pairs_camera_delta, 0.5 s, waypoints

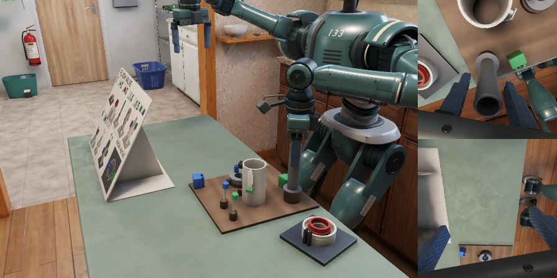R -55 -307 1225, 3 92 40, 81 -26 53, 110. L 212 44 907, 2 91 41, 22 -40 89, 46. Base. Camera 546, -3 -91 -40

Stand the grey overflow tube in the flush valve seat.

R: position x=+0 y=+0 z=+0 | L: position x=+0 y=-1 z=+0 grip=-46 | base forward=+0 left=+0 turn_left=+0.0
